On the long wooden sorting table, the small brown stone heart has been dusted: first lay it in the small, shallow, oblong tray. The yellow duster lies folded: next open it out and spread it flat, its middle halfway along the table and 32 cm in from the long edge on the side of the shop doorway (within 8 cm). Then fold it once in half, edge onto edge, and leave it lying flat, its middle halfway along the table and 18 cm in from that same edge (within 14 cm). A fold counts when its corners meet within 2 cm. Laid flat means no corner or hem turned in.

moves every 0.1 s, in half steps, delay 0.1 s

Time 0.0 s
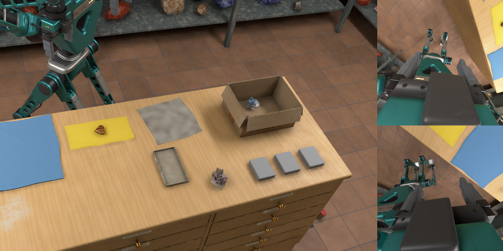C548 R425754553500600499459499409094e356723558 L471752620500600500458500409094e487711691

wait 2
R497504493500504500500
R495508487500508498500
R492512478501512496500
R489518471499516496500
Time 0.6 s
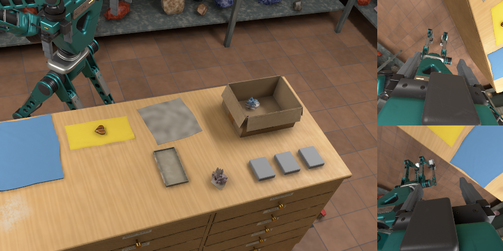C548 R425755552501600499456500410094e355724558 L471752620500600500458500409094e487711691

R489526465499520496500
R486532458501524496500e484534480
R485538454501528496500e482542476
R485548452501530496500e484546476
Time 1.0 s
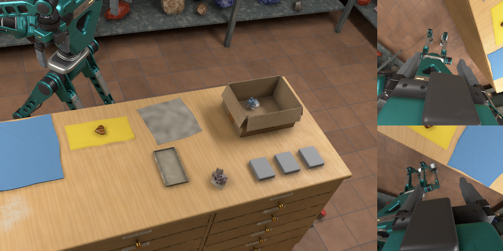C548 R422761544504600499443502418094e351730555 L471752620500600500458500409094e487711691

R488556451500530498500e487550475
R491562451500530498500e489556471
R497568454500530498500e494558470
R504574458500530498500e498560469
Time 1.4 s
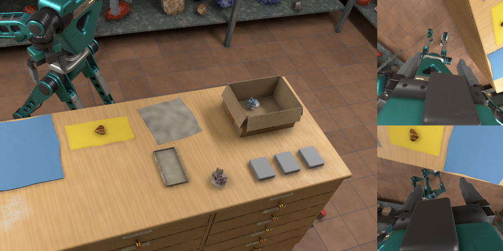C548 R420773533506600499426504433094e348741549 L471752620500600500458500409094e487711691

R511578464498528500500e507560467
R520580469496524501500e513562464
R528580475496522501500e524562462
R537576481494520501500e530558463
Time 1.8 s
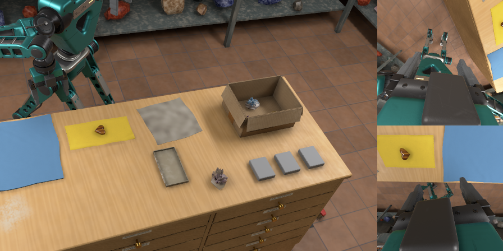C548 R422790525507600497413504450094e349755541 L471752620500600500458500409094e487711691

R544572486489516502500e536548464
R551566492487512502500e542546464
R556558497486510499500e550538465
R559550502484508499500e549528467
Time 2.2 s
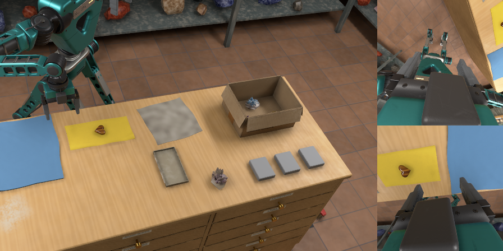C548 R432806522505599490408501462094e357767533 L471752620500600500458500409094e487711691

R558540504480506496500e550520473
R558532504478504496500e552516476
R558526506479502494500e553512478
R556518507479500494500e551502482 Le502498500
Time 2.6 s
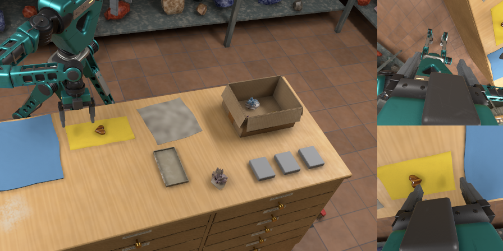C548 R445816522506597476406498466094e369772527 L471752620500600500458500409094e487711691

R549512508477500493500e546496485
R550504506475498491500e546490487 Le502500500
R544504507479498492500e540490492
R536500505484498491500e532488494 Le500504500
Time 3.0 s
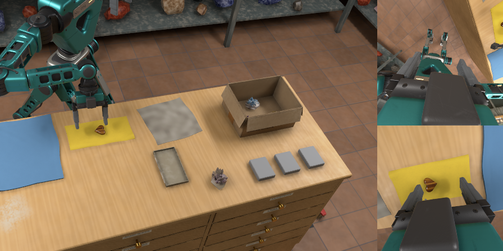C548 R457819524512591460406498467094e380771524 L471752620500600500458500409094e488711691

R530498504485496493500e526490495
R526496503487496493500e523486498
R520496502489498494500
R514494501493498496500
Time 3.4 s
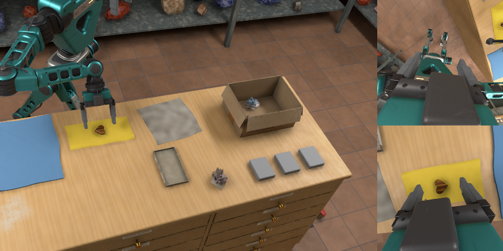C548 R464819525518585450406499465094e387769523 L471752620500600500458500409094e488712691

R508498502496500499500
hold
hold
R498504500500500498478
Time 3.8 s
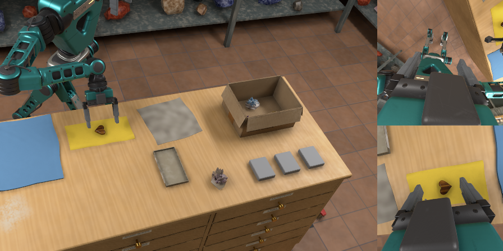C548 R466818526520582446406500465094e389768523 L471752620500600500458500409094e487712691

R495516495
R490528490500498500462
R488530487
R489524492
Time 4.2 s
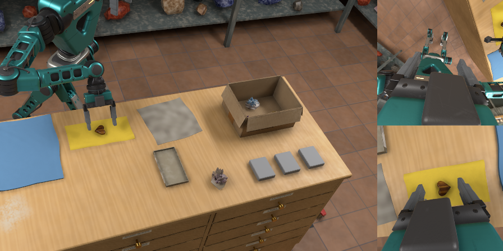C548 R465821524521582447407500464080e387769523 L471752620500600500458500409094e487712691

R495514495
hold
R500500500
hold
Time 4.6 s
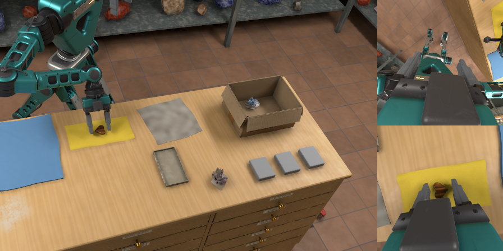C548 R463824523521582447407500464056e385771523 L471752620500600500458500409094e487712691

hold
R500502500
R502506500498502500497
R502508500
R500508498
R500508500500500500496
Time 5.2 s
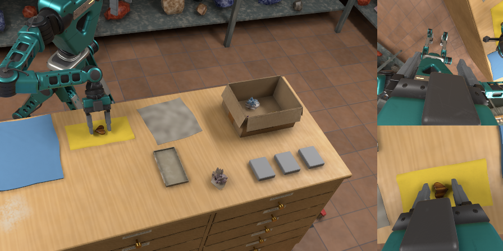C548 R464825523520581446406500465055e386771523 L471752620500600500458500409094e487712691

R500510500
R500512500
R500500500
hold
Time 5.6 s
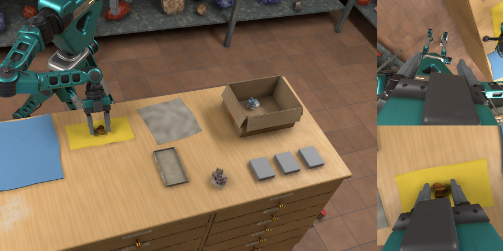C548 R464826523521581445406500465052e386771523 L471752621500600500458500409094e487712691

hold
hold
hold
hold
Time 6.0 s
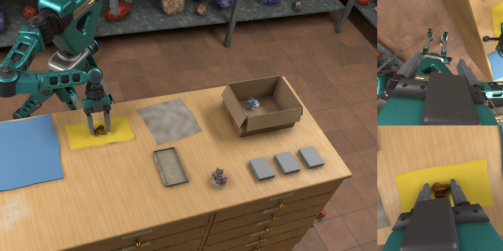C548 R464826523520581446406500465052e386771523 L471752620500600500458500409094e487712691

R500498500500500500497
R500496500500500500490
R500498500500500500490
R500500500500500500483
R500500500
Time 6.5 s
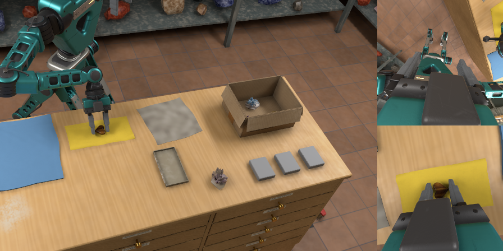C548 R464826523520581446406500465041e386771523 L471752620500600500458500409094e487712691

hold
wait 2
R500500500500500498490
hold
hold
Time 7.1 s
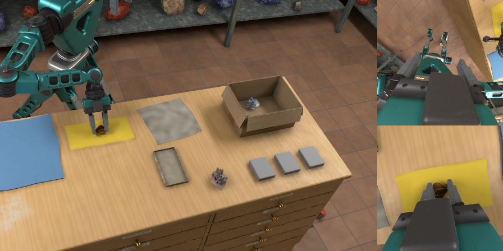C548 R464826523521581446406500465037e386771523 L471752620500600500458500409094e487712691

R507476497502498502500
R516452493
R533450486
R549462477
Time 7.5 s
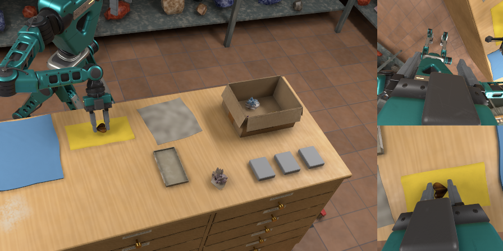C548 R465820522521582447407500464037e386770523 L471752620500600500458500409094e487712691

R569478469
R585492462
R591500461e579482504
R592502459
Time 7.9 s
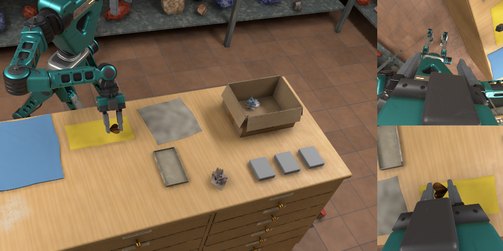C548 R480815516520582447407500464037e399766522 L471752620500600500458500409094e487712691

R590500459
R590500461
R592500459
R592502459
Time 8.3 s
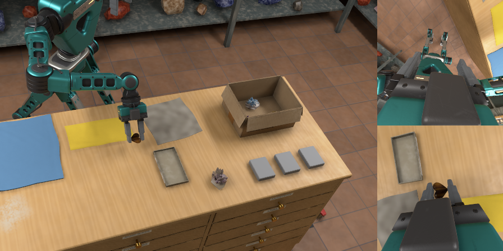C548 R500815507520582447407500464037e417764525 L471752620500600500458500409094e487712691

R590500461
R585502462
R572514468
R558524473
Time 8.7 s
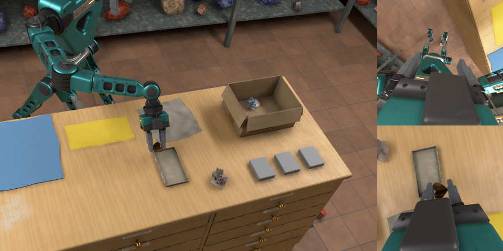C548 R520816499520582447407499464037e436766533 L471752620500600500458500409094e487712691

R543526480
R529524486
R516514491
R505506497
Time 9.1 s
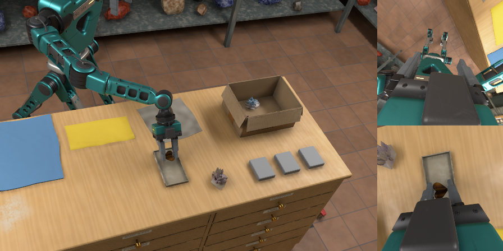C548 R530821495520582447407500464037e447770541 L471752620500600500458500409094e487712691

hold
hold
R500510500
R500518500
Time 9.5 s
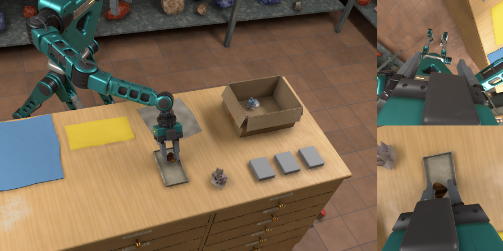C548 R531822494520582446407500464037e448771542 L471752620500600500458500409094e487712691

R498520500
R498516500500500498510
R500510500
hold
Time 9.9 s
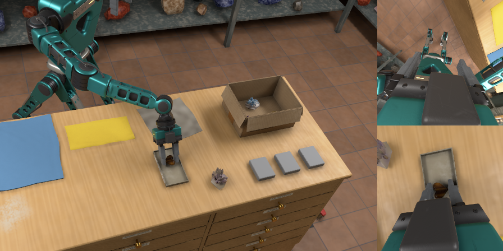C548 R530826494521582447407500464043e448773542 L471752620500600500458500409094e487712691

R500500500
hold
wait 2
R498474502
R493452505502502502500
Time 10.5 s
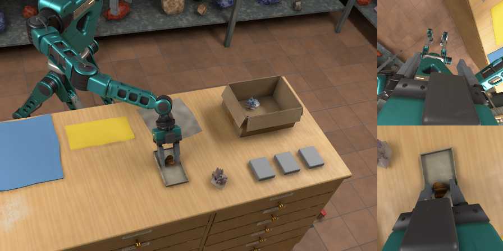C548 R530825494521582447407500464047e448773541 L471752620500600500458500409094e487712691

R479456512504512501500
R465474520509522498497
R454488523511530494500
R452494527513532495500
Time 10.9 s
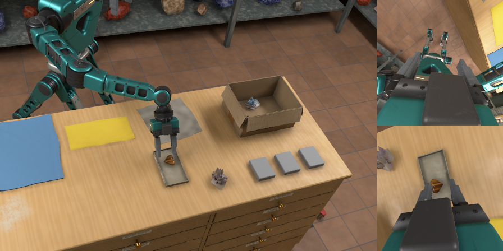C548 R525817497516584448403503475046e444768539 L471752620500600500458500409094e487712691

R449498529513534495500
R449498529513534495497
R449498529515534495500
R451498529515534495500
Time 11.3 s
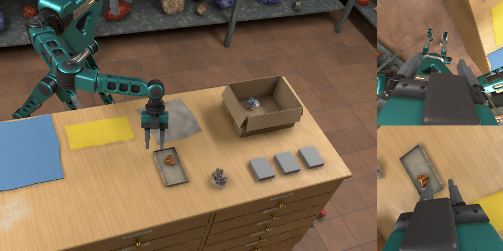C548 R514816503508588454400509501041e437766534 L471752620500600500458500409094e487712691

R451498529513534495500
R451498529513534495497
R451498529515534495500
R451498529515532495500
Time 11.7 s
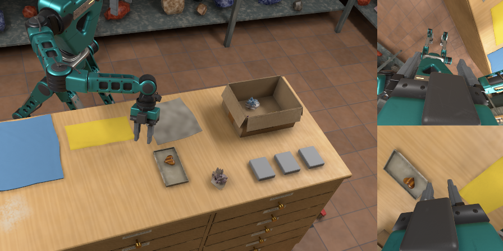C548 R503816510501593462405512528038e429766530 L471752620500600500458500409094e487712691

R453496529513532495500
R453496529513534495497
R451498531513534495500e460494488
R451498529513534495500e462498488
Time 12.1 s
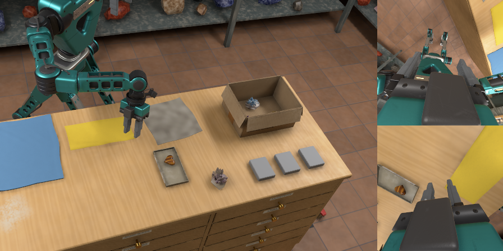C548 R492815516497596472416512552035e421766526 L471752620500600500458500409094e487712691

R453496529513534495500e459502490
R453498529515532495497
R453496529515532495500
R453494529513534495500
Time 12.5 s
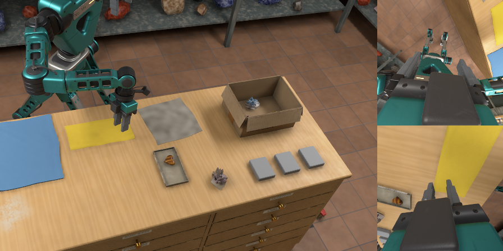C548 R481814523496599484432509573032e412766524 L471752620500600500458500409094e487712691

R453496529513534495500
R455498530513534495497
R455500530513532495500
R455502532513530495500
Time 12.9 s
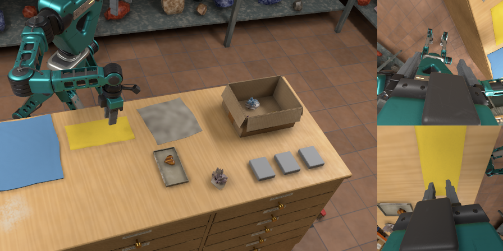C548 R471813529498600495454504589029e401768522 L471752620500600500458500409094e487712691

R455516530509520498500
R456528526504508499500
R463532521
R472526517
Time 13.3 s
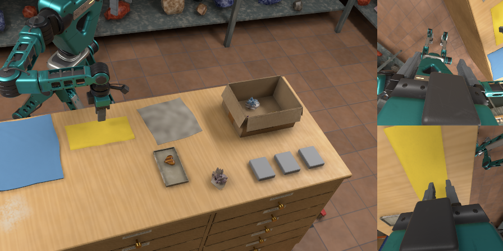C548 R461817535500600500465500594029e390770522 L471752620500600500458500409094e487712691

R486516509
R495506503
hold
hold
R497518504
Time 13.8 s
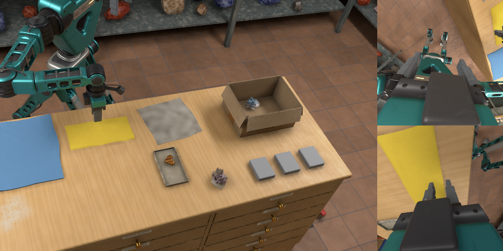C548 R458820537500600500465500594029e386771523 L471752620500600500458500409094e487712691

R497536505500502500500
R497534505
R499524504
R500518502
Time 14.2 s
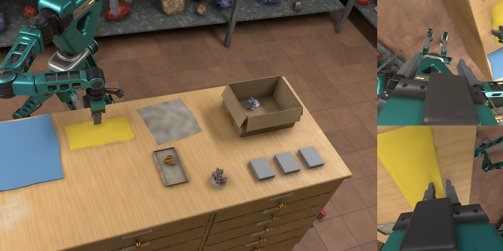C548 R458826538500600500466500594029e386772523 L471752620500600500458500409094e487712691

R500514500
R500508500
hold
hold
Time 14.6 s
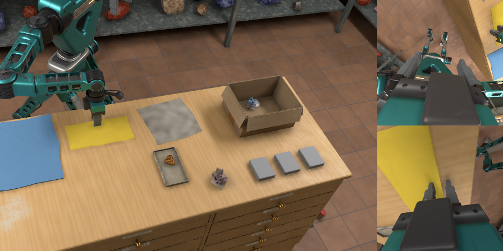C548 R458828538500600500466500594029e386773523 L471752621500600500458500409094e487712691

R500508500500500502491
hold
R498508500502498500500
hold
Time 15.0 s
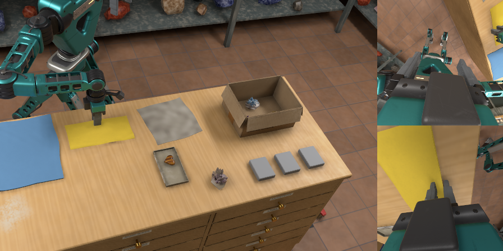C548 R458828538500600499466501594020e386773523 L471752621500600500458500409094e487712691

R498506502502500502492
hold
R498508502502500500493
hold
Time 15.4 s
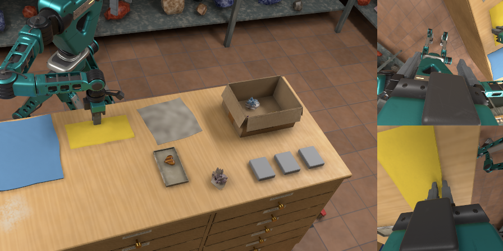C548 R458828538500600499465501594009e386773523 L471752620500600500458500409094e487712691

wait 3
R498508502502500502500
R498506502
R498500500
R500494498
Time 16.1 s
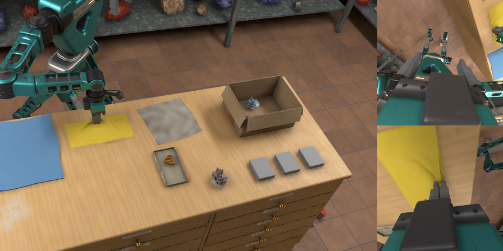C548 R458828538500600499465501594005e386773523 L471752620500600500458500409094e487712691

R501486496
R501482496
hold
hold
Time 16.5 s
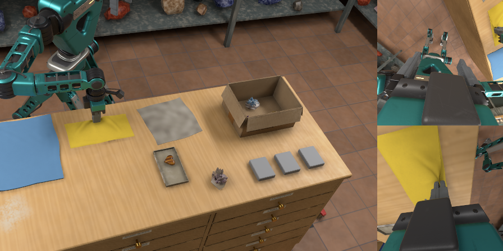C548 R458825537500600500465500594003e386773523 L471752620500600500458500409094e487712691

hold
hold
R505490487
R512482470
R517482456
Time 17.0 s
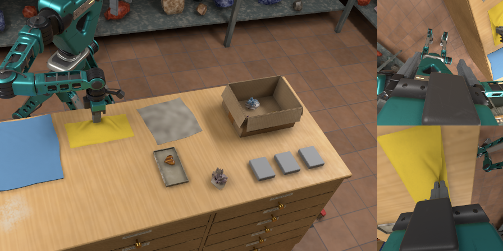C548 R459824535500600500465500594003e386772523 L471752620500600500458500409094e487712691

R519486449
R520490443
R522492439
R523494437
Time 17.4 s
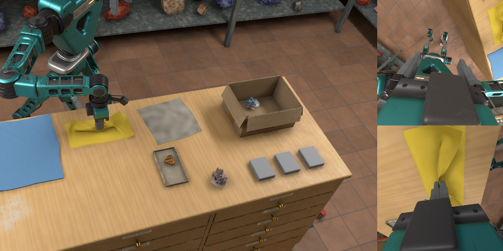C548 R463821523500600500465500594003e389772522 L471752620500600500458500409094e487712691

R522496439
R522498441
R522498443
R518500451
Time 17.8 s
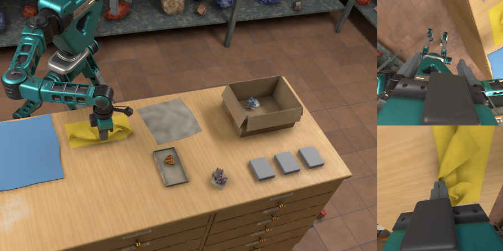C548 R468820510499600500465500594003e395771522 L471752620500600500458500409094e487712691

R514500460
R507500477
hold
hold
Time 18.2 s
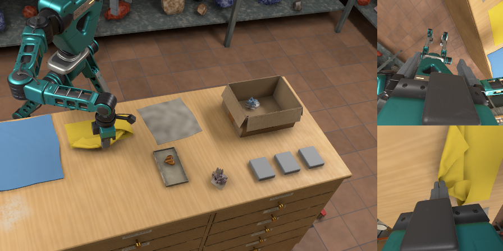C548 R471820503499600500465500594003e400771522 L471752620500600500458500409094e487712691

R500500500500500498500
hold
hold
R507502485
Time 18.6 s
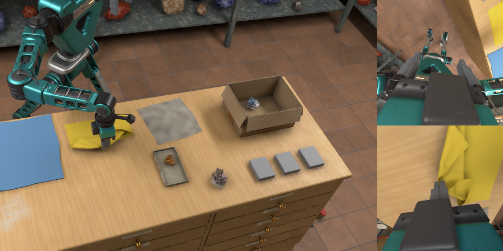C548 R471820503500600500465500594003e400771522 L471752620500600500458500409094e487712691

R512504470
R517506458500498500500
R518508451
R519512447
